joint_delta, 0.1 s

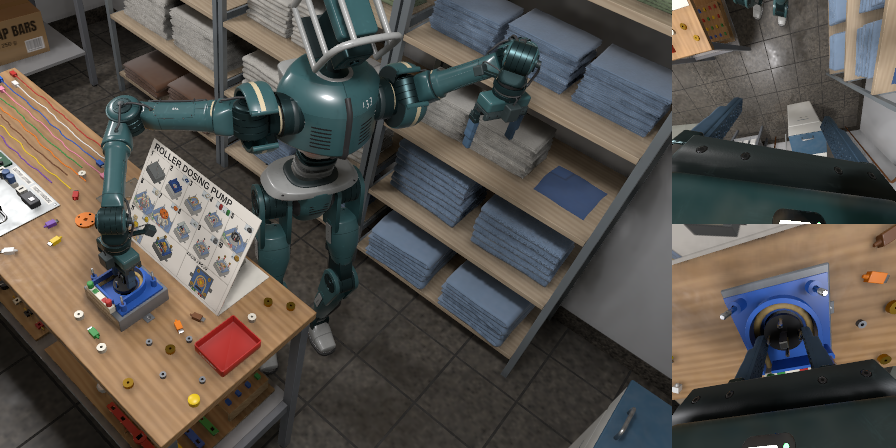R joints 101 118 -115 101 -99 76 -130, 197 -604 954, 0 0 -100, 90 43 0, 49. L joints 141 41 -103 85 128 -115 48, 397 232 1390, 0 0 -100, 0 100 0, 110. Torso joints 497. Base. Camera 1213 -626 2206, -59 36 -72, 40 91 12

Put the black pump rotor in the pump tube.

R499497489496500488501491 B500500500
